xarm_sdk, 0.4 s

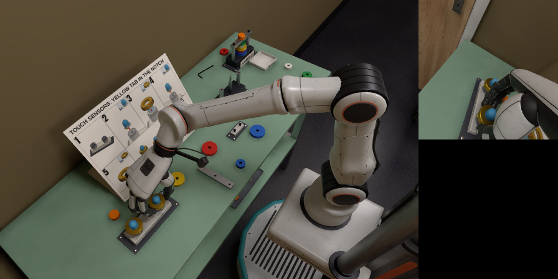R 492 345 913, -3 0 -100, 24 97 -1, 40, tips 22 36 176, 33 95 178, 8 100 178, -14 61 80, -31 59 72. Camera 134 556 1749, 35 -47 -81, -82 -57 -2
arm.set_servo_cartesian([492.5, 345.1, 912.6, -179.5, -1.4, 166.2])
arm.set_gripper_position(249)
arm.move_thumb(21.7, 36.1, 176.1)
arm.move_index(33.4, 94.6, 177.8)
arm.move_middle(8.2, 100.1, 177.8)
arm.move_ring(-14.4, 60.9, 79.7)
arm.move_little(-31.1, 59.2, 72.3)

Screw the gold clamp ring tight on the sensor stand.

arm.set_servo_cartesian([493.0, 345.7, 912.8, -179.0, -0.4, 142.2])
arm.set_gripper_position(157)
arm.move_thumb(23.6, 61.4, 169.4)
arm.move_index(31.5, 82.0, 174.6)
arm.move_middle(8.0, 86.5, 173.7)
arm.move_ring(-15.0, 61.7, 79.2)
arm.move_little(-30.7, 59.1, 71.8)
